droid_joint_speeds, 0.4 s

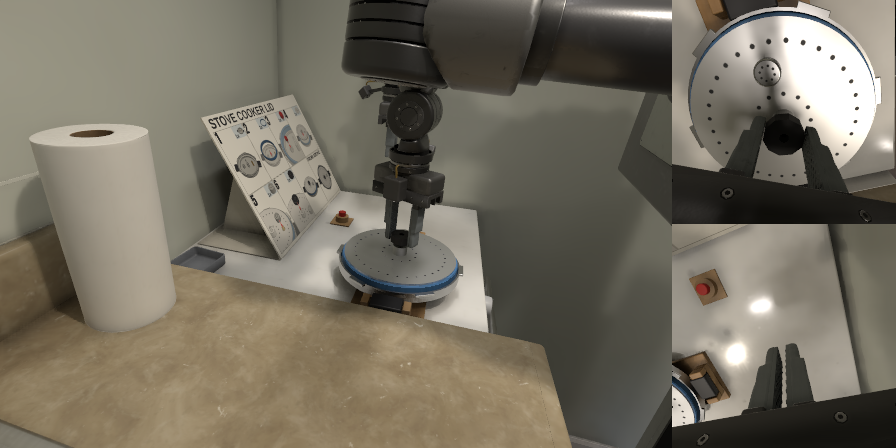R joints 120 -23 136 92 55 26 -156, 579 -258 161, 0 0 -100, 0 -100 0, 6. L joints 94 7 -98 101 -82 4 71, 469 49 94, -2 1 -100, -92 38 2, 37. Torso joints 752. Base. Camera 360 645 391, 33 -84 -43, -92 -38 4

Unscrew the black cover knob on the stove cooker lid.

[0.00, 0.00, 0.00, 0.01, 0.00, 0.00, -0.01, 0.93, -0.06, 0.01, 0.10, 0.00, -0.09, -0.04, 1.50, 0.72, 0.000, 0.000, 0.000, 0.000]
